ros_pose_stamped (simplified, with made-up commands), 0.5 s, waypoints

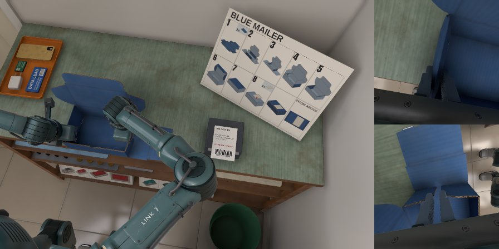R 487 -158 66, 9 1 -100, -99 -4 -9, 13. L 455 53 43, 34 1 -94, 4 -100 0, 17. Base. Camera 156 -402 984, 40 7 -92, 19 -98 1
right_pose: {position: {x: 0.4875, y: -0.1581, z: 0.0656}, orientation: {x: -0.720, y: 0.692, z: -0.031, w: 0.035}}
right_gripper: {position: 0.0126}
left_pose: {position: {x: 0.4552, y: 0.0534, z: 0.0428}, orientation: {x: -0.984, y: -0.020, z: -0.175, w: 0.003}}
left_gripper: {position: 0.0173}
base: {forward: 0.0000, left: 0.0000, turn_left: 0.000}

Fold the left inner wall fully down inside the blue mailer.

right_pose: {position: {x: 0.4863, y: -0.1588, z: 0.0610}, orientation: {x: -0.720, y: 0.693, z: -0.029, w: 0.032}}
right_gripper: {position: 0.0134}
left_pose: {position: {x: 0.4559, y: 0.0560, z: 0.0405}, orientation: {x: -0.985, y: -0.021, z: -0.173, w: 0.001}}
left_gripper: {position: 0.0078}
base: {forward: -0.0002, left: 0.0001, turn_left: 0.000}
